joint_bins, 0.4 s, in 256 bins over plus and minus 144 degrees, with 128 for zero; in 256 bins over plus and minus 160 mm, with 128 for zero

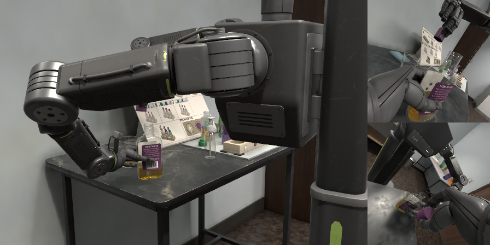R joints 107 37 -115 77 155 -80 -106, 505 -127 218, -1 21 -98, -64 75 17, 26, tips 14 20 105, 20 58 105, 5 60 105, -8 36 47, -18 35 43. L joints 83 28 -128 90 42 35 105, 433 -51 77, -57 -75 -32, -78 62 -7, 38, tips 15 -11 105, 18 -63 106, 3 -61 106, -11 -60 102, -23 -56 92. Torso joints 652. Base. Camera -206 798 397, 51 -84 -20, -85 -52 -1

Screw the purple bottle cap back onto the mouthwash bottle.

134 120 121 133 129 128 124 36 128 129 127 128 128 128 128 128 128 128 128 128 128 128 128 128 128 128 128 128 128 128 74 128 128 128 128 128 128 128 128 128 128 128 128 128 128 128 128 128 128 128
